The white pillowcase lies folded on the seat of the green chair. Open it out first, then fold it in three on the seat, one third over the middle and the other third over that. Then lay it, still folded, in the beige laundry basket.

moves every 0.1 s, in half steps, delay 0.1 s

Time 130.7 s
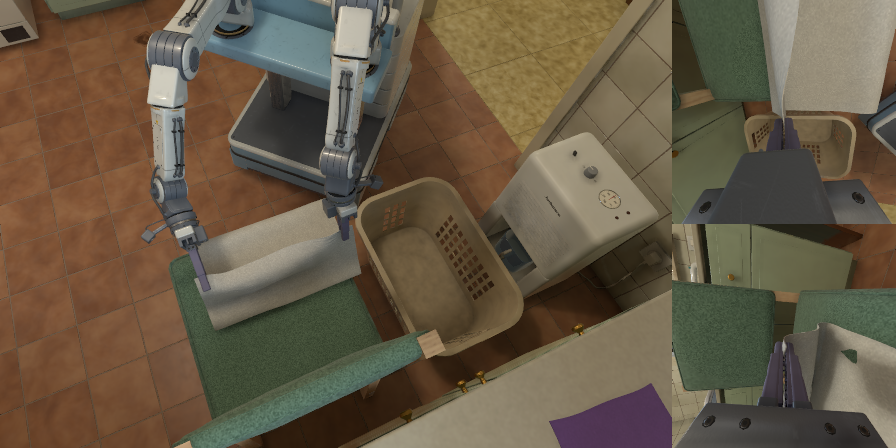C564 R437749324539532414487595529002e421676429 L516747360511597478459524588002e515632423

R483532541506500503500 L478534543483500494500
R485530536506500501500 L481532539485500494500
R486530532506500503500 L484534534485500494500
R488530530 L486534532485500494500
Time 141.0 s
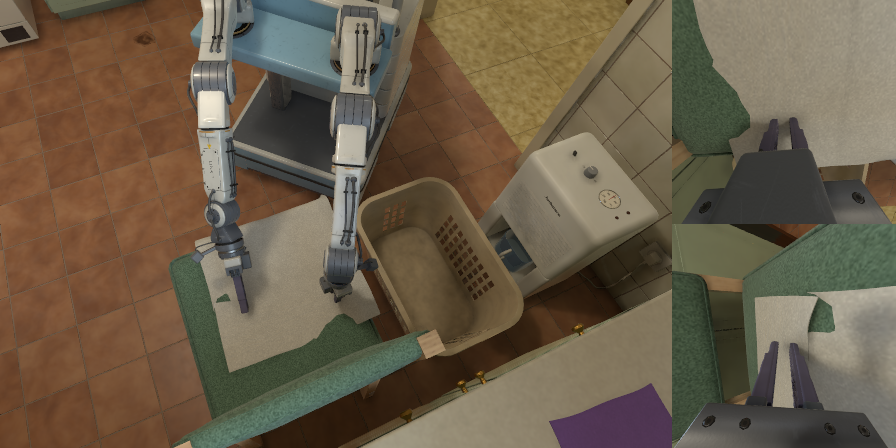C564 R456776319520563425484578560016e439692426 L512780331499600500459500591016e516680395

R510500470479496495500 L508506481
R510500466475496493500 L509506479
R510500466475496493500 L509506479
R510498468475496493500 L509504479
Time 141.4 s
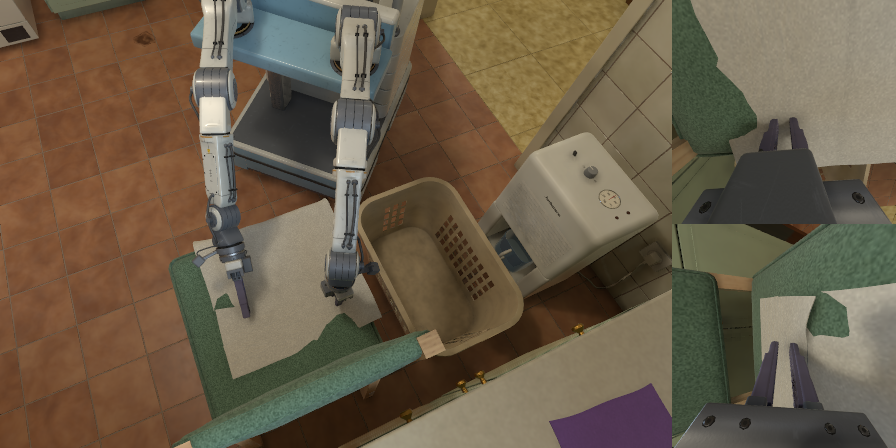C564 R457776315523554419485584552016e439697426 L513780329499600500459500591016e517683394

R509490477 L508496483
R502480488489498495512 L505482491500500500528
R489458512 L503444508
R473446540500500500517 L498412529501498496500
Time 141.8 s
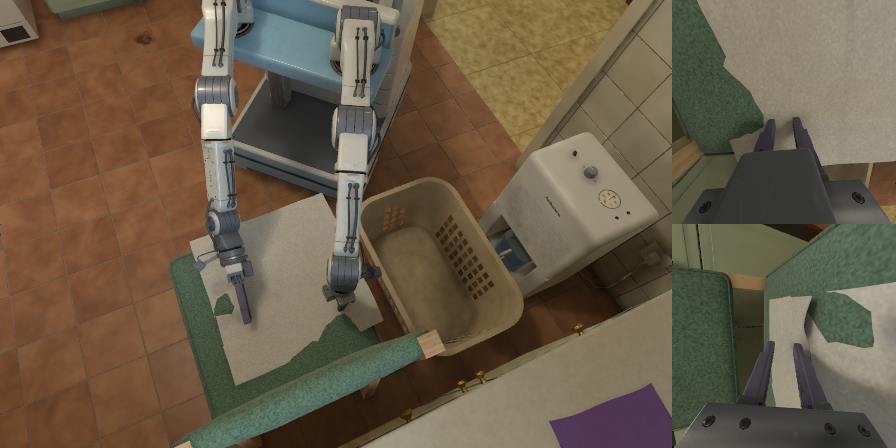C564 R458774312525546415487589544028e439703426 L514779326499600500459499591040e517688394

R456438562500498500500 L482422573509488481500
R446452582502496502500 L463458616519480463500
R440472593 L454488652524474442500
R437484599502494502500 L458494667519472431500
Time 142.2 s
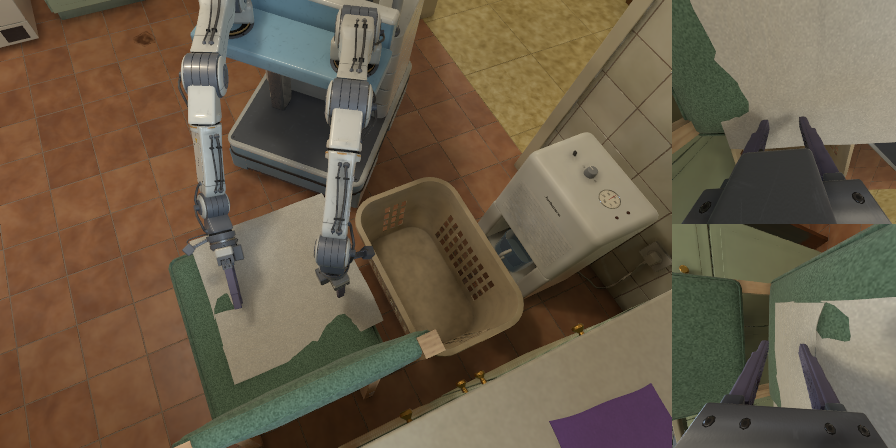C564 R452766321526546415486589544044e436687426 L511769337510599506453499588044e514672397

R435494604504492501500 L469482672507476420500
R435496604504492501500 L480472668493484416500
R436500606504492501500 L489462655477494418500
R436500606504492501500 L495458640461504422500
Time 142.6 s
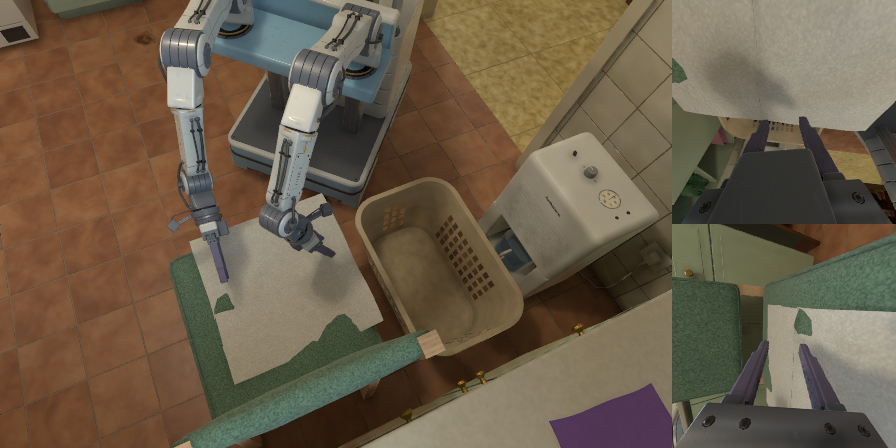C564 R442765336529548417484588545044e428674429 L506766363547587513446517582044e497662404

R436500606504492501500 L494458620449514434500
R435500604506492501500 L492464604440524446500
R436500606506492501500 L484476589434534462500
R435500604504492501500 L476488578432542477500
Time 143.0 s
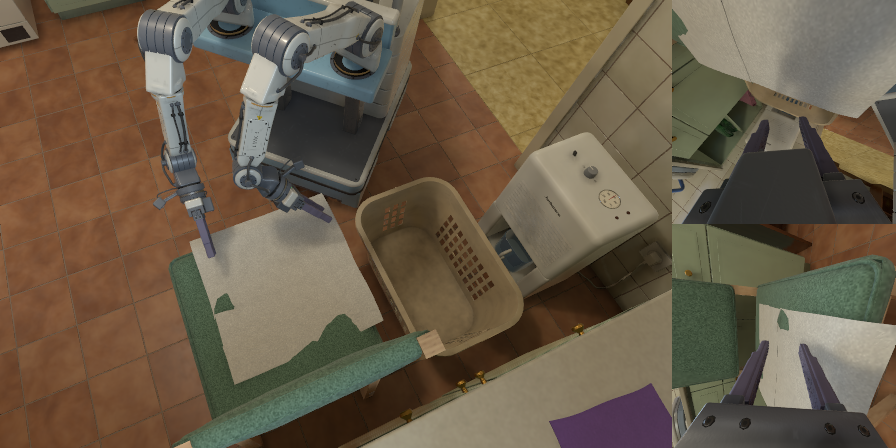C564 R432765353532550419481587546044e419666432 L505760382575565488464554576044e480655416

R437504603504494501500 L467506573435550495500
R440512597504494501500 L459522572441554510500
R449530584504494501500 L454542577451556527500
R459552568 L451558585461556538500
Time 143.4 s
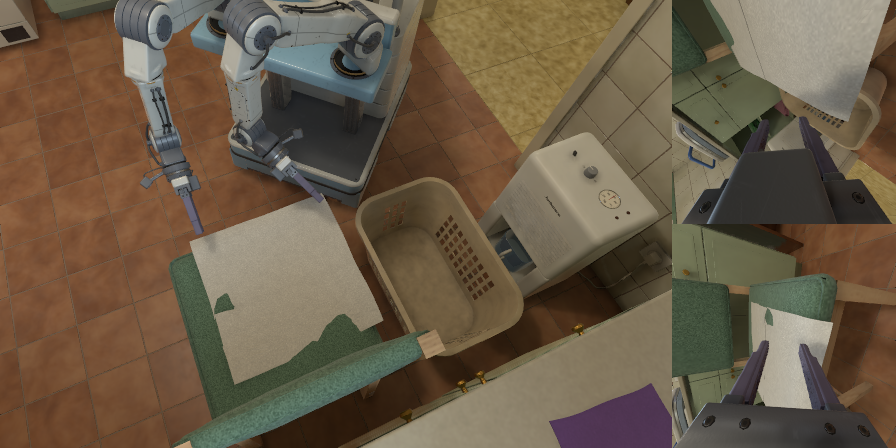C564 R423766368534552422479585548044e409662437 L500761393569551449485579559044e465655430

R471578552 L453572597474554548500
R481592537 L461582602487548552500
R489576522 L474586578497534541500
L488582546
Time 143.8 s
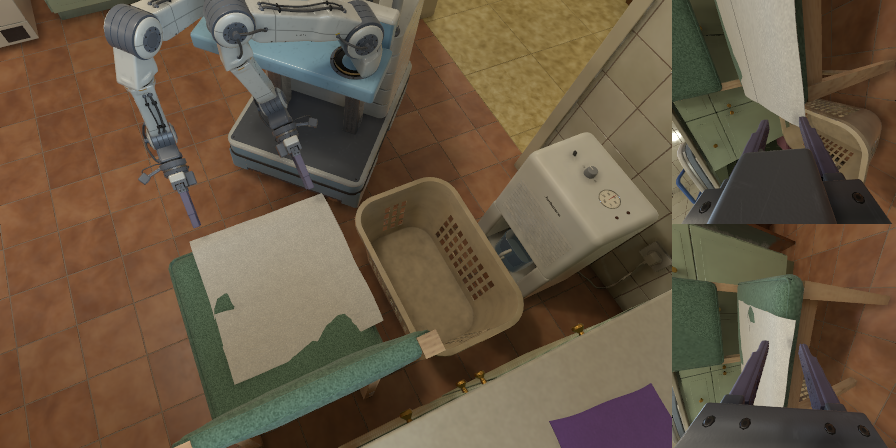C564 R418777376535553423478585548044e401669437 L493772407538554425483584551044e450665446

R499520504 L496562519
hold
hold
R500500500
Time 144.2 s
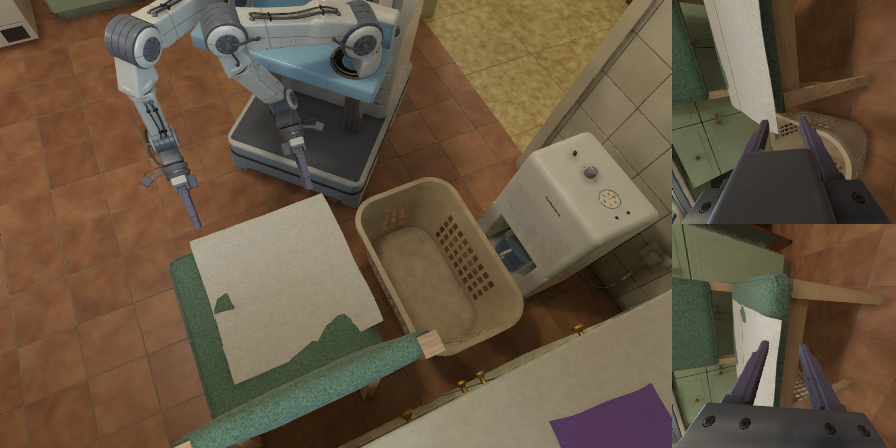C564 R417781377535553423478585548044e400674436 L492781411530557424479582553044e445677451

hold
L500500498
R499500496 L501500496
R503506477 L509506481
R508512457 L521512463
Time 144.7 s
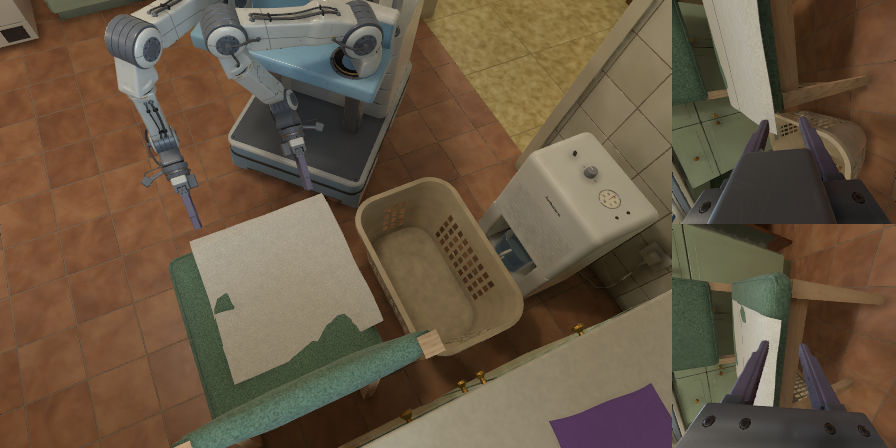C564 R417781377535553423478585548044e400674436 L492781411530557424479582553044e445678450

R518512439 L529512446
R523508434 L532508439
R523502446 L525502448
R515498464500500500496 L517498463500500500496
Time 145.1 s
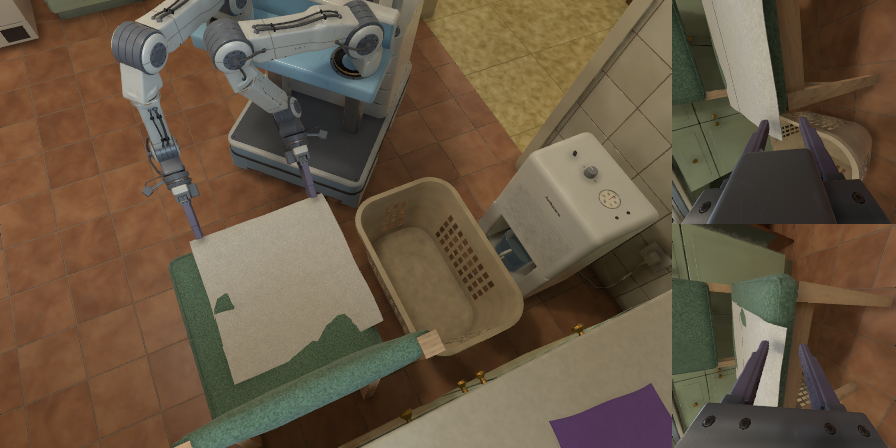C564 R419782370535553423478585548044e403677434 L496783405530557424479582554044e449679439

R508490483 L508490481
R501482494500500500482 L503484494500500500482
R500480502 L500480502
R499480506500500500478 L497482506500500500478
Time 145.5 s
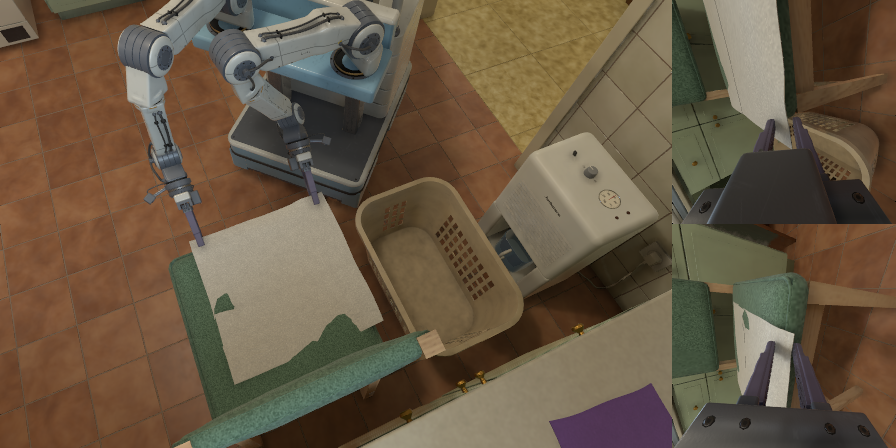C564 R421782365535553423478585548023e406677433 L498782400530557424479582554022e453678433

R497484508 L497482508
R496494513 L495496511
R495488509 L497492508502500502500
R497486504 L497490506
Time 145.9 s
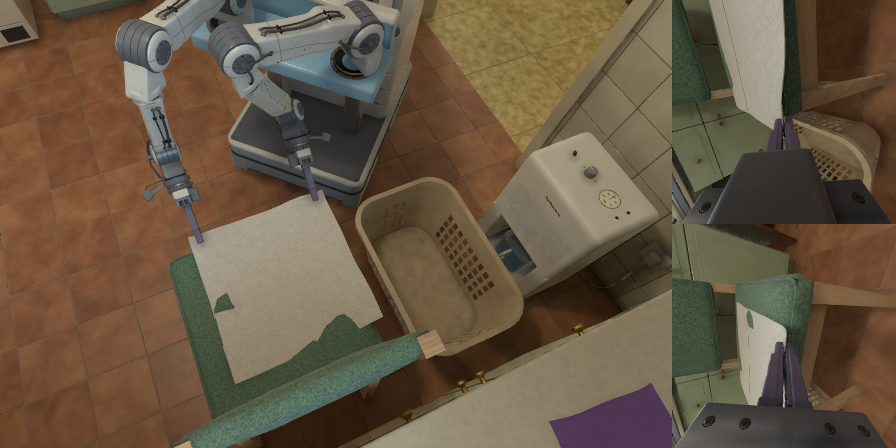C564 R421779366535553423478585548002e406674434 L497779401530557424479582553002e453675434

L499490504
hold
hold
R500498500
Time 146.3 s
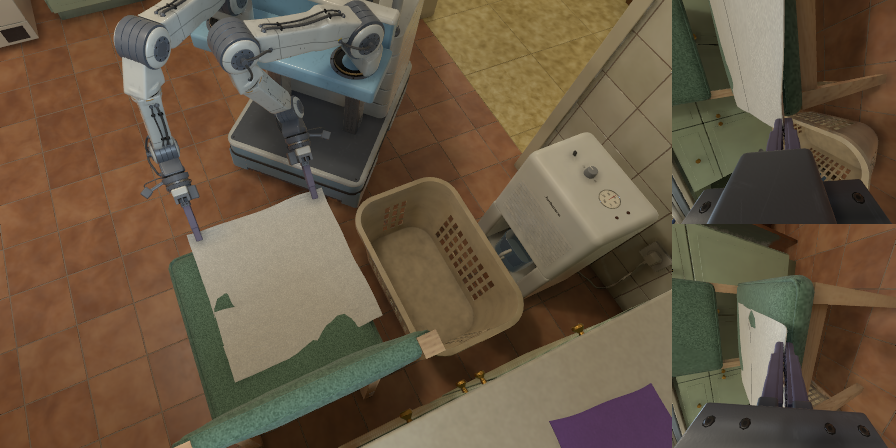C564 R421777367535553423478585548002e405673434 L497777402530558424479582553002e453673435

hold
hold
R486490530508500503500 L486490528510490503500
R472480560517500508500 L473478556521480505500
R459468588524500511500 L461468584532470510500
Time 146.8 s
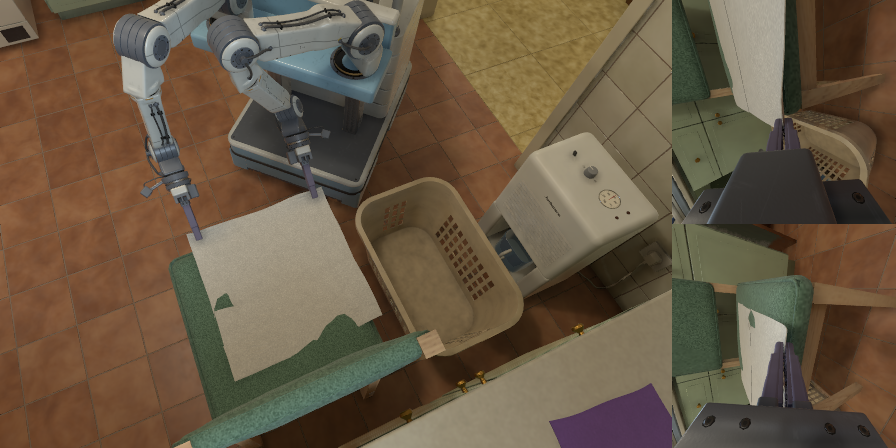C564 R420777368535554424477584550002e405672435 L496777403531559426477581554002e453673436

R457466597526500513500 L458466594538466511500
R460462592528500512500 L458464590540466513500
R465456581530500512500 L463458582540468515500
R474448562530498512500 L470450563541472519500
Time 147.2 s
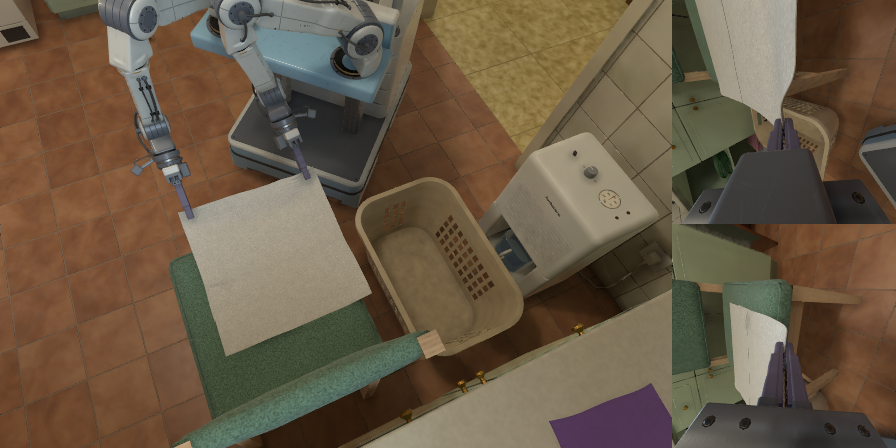C564 R413771382531566432473575560002e402660441 L491771417539573444463569563002e455655448

R482440543530500514500 L478442543541478521500
R492434517530500514500 L490436515542484525500
R505430493530500514500 L501430492540492525500
R514430468528500512500 L514430468536498527500
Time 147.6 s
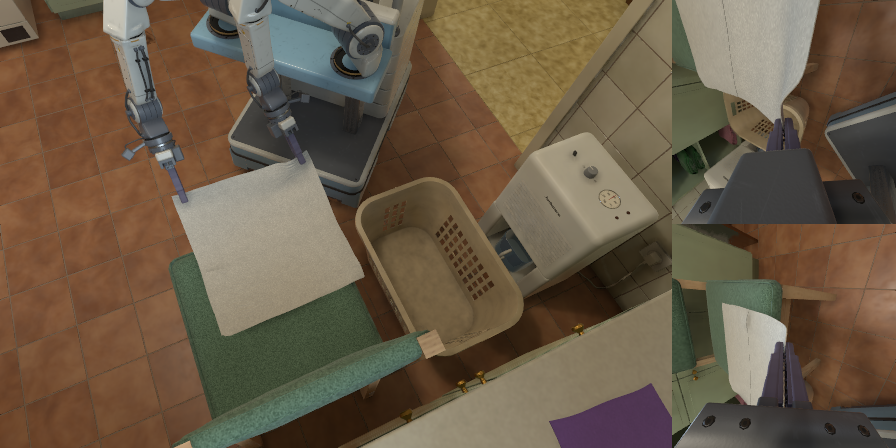C564 R411762389526578443468563571002e405646449 L487763423536587466449549570002e469636450

R521432449524500511500 L522432451534504526500
R527438434519502509500 L530438435530508526500
R532444425515502508500 L533444427526512525500
R535454419513504508500 L537452418523516523500
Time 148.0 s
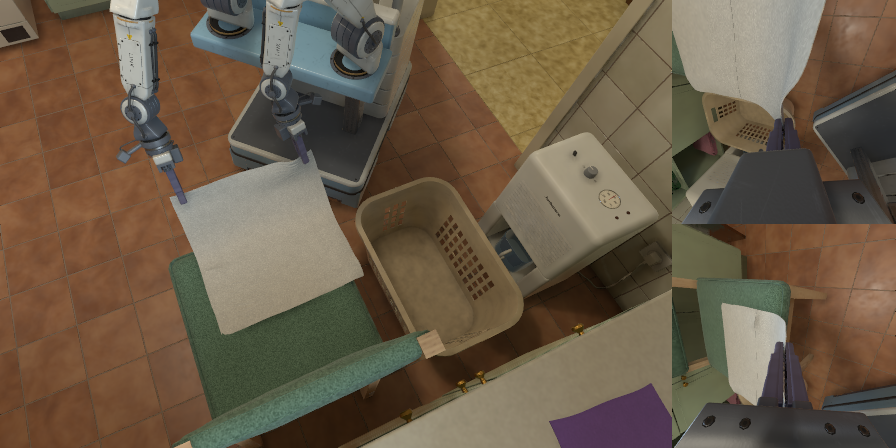C564 R414752381522586453464551578002e414638452 L491752416523596482444528578002e491624446

R539464412511504507500 L541462412521518523500
R542474406511504505500 L544474405521520521500
R543484403508504503500 L545484401521518521500
R545496401504506501500 L545496401521518519500
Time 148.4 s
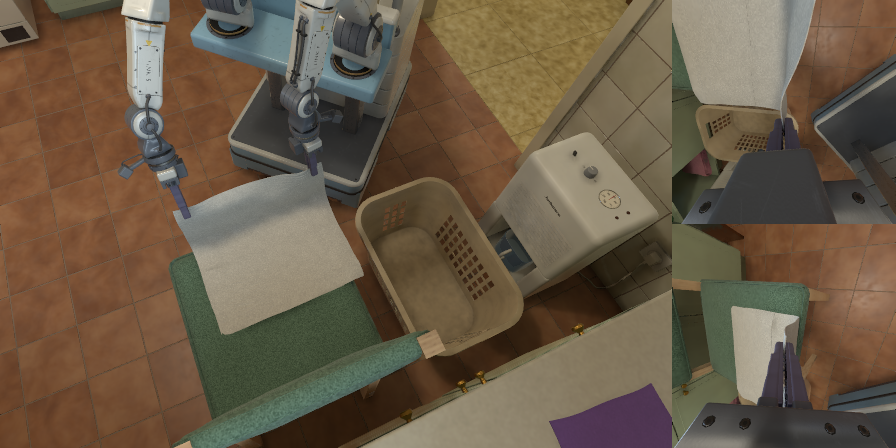C564 R420746367518589458464546581002e420640448 L497747402510599492448512585002e505621443

R545508399502506502500 L545506399521516517500
R547520399498506500500 L545518401520514515500
R545528401496506499500 L545528401520512515500
R544538405494506497500 L544540405520510513500
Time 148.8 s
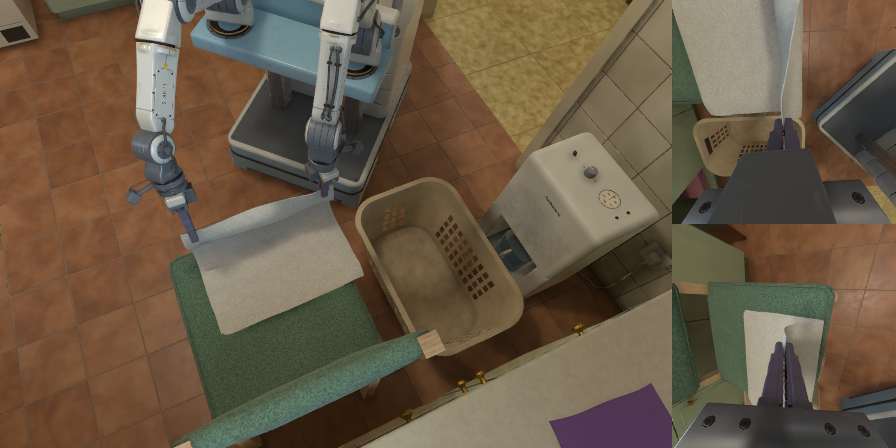C564 R427748352517590459465544583002e425649440 L504748387501600503454497589002e511626432

R542546410489508495500 L542548408520508513500
R541556412487508496500 L541558414520506513500
R539566416483508494500 L539566416522502511500
R536574421481506492500 L536576422522502511500
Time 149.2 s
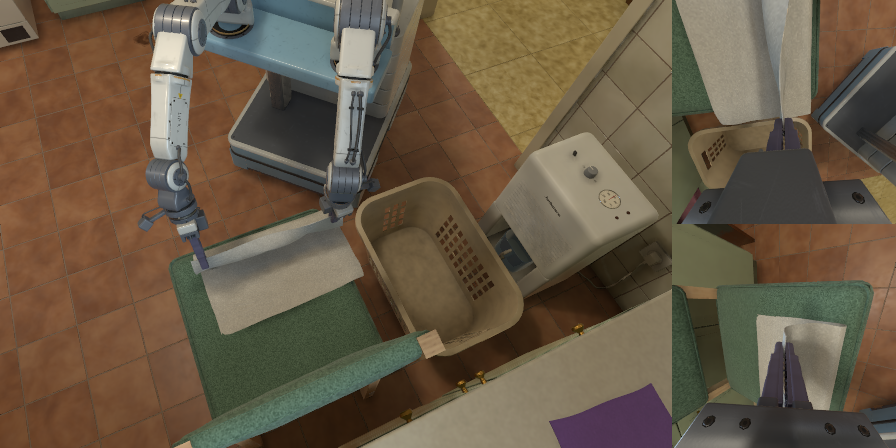C564 R434755338517587454470549582002e428662433 L510755373494599515459484590002e517638417

R533582427477506491500 L533582427522500511500
R525570444479504493500 L527570444517500510500
R516546466 L518546465
hold
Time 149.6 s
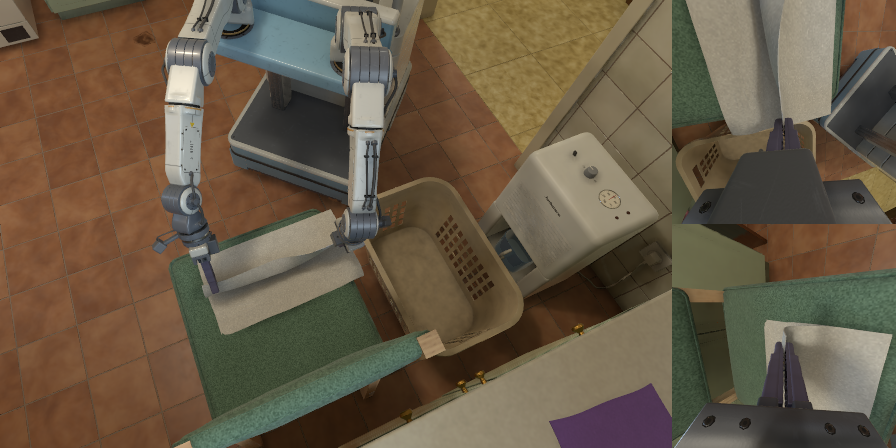C564 R439766327519581445474558577002e430678428 L515766362488596526460472587002e522656403

hold
L500502498
hold
hold
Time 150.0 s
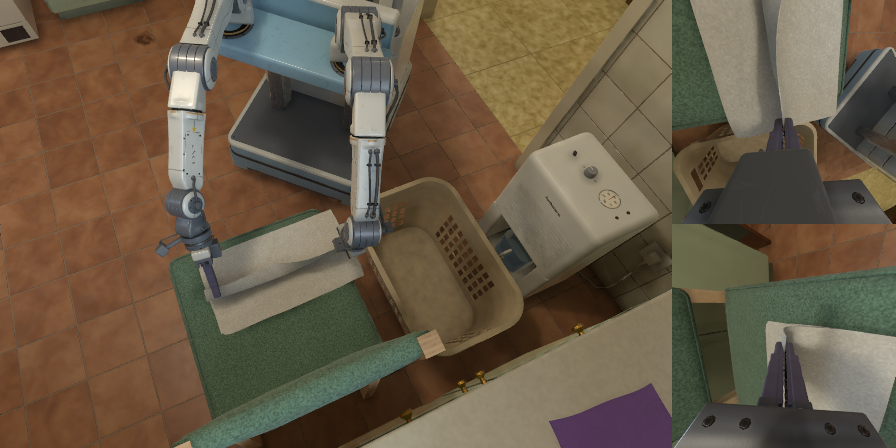C564 R439768326519580443474560576002e430682427 L516768361487596527460471587002e523661401

hold
hold
hold
hold
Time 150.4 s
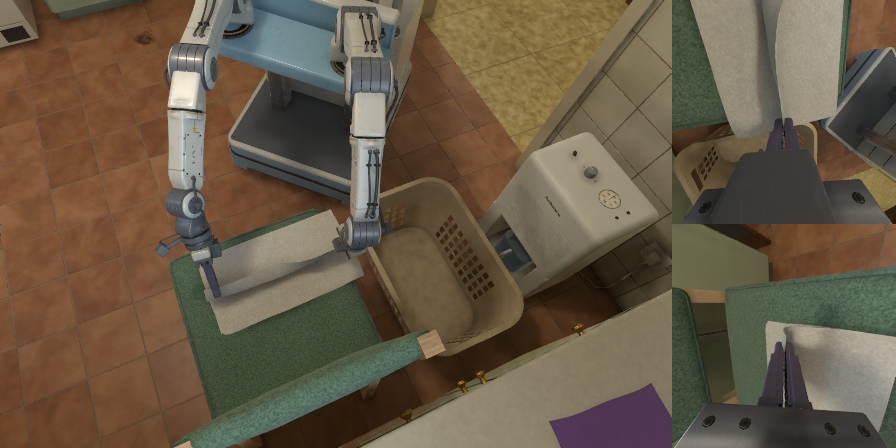C564 R439768326519580443474560576002e430682427 L516768361487596526460471587002e522661401

hold
hold
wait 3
R501508496 L505508495506500503500
R501518492 L509516489513500506500
